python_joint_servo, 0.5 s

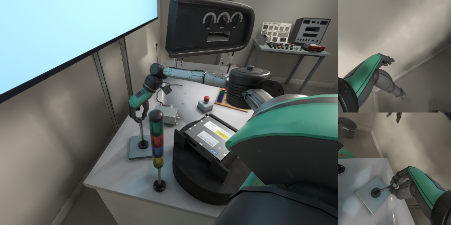R joints 75 56 -82 67 120 -68 -76, 532 -308 959, -1 0 -100, 23 97 0, 5, tips 15 38 124, 24 62 125, 6 56 125, -10 40 65, -21 39 59. L joints 9 29 -12 121 2 -98 52, 450 280 947, -1 0 -100, -82 -57 1, 96, tips 15 12 123, 21 -106 124, 4 -106 125, -13 -107 122, -28 -104 102. Torso joints 343. Base. Head -42 38. Camera 82 -58 1411, 56 -53 -64, -67 -74 3
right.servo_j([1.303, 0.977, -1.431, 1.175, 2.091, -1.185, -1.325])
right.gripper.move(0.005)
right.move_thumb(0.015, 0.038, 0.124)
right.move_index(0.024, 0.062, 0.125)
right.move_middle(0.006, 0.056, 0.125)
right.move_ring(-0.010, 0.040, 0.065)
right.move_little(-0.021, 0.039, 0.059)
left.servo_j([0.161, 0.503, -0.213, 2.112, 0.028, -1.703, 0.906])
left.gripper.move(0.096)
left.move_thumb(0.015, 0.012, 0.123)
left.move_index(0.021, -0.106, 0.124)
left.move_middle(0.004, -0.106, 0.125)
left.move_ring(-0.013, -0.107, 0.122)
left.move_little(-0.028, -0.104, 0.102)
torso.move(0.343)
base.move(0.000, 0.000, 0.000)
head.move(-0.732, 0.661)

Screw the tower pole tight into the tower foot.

right.servo_j([1.376, 1.210, -1.602, 1.651, 1.520, -0.692, -0.088])
right.gripper.move(0.000)
right.move_thumb(0.016, 0.051, 0.120)
right.move_index(0.023, 0.053, 0.123)
right.move_middle(0.006, 0.049, 0.122)
right.move_ring(-0.010, 0.040, 0.060)
right.move_little(-0.020, 0.040, 0.054)
left.servo_j([0.160, 0.503, -0.213, 2.109, 0.028, -1.701, 0.907])
